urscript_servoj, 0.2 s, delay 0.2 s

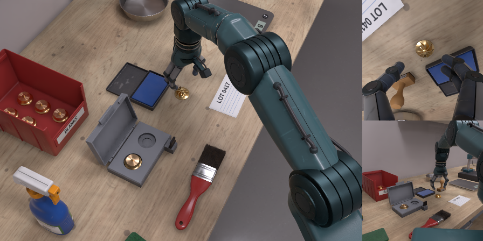R joints 1 -13 62 51 0 64 -96, 650 90 67, 4 1 -100, -31 95 -1, 54, tips 0 -35 122, 10 34 123, -10 34 123. Torso joints 756. Camera 9 331 891, 52 -19 -83, -31 -95 3
servoj([0.0241, -0.2256, 1.0900, 0.8829, 0.0002, 1.1221, -1.6807])
rq_move(124)
set_thumb([0.000, -0.035, 0.122])
set_index([0.010, 0.034, 0.123])
set_middle([-0.010, 0.034, 0.123])
set_torso([0.756])

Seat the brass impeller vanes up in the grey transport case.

servoj([0.0192, -0.2256, 1.1859, 0.7915, -0.0002, 1.1539, -1.9139])
rq_move(144)
set_thumb([0.000, -0.031, 0.122])
set_index([0.010, 0.031, 0.123])
set_middle([-0.010, 0.031, 0.123])
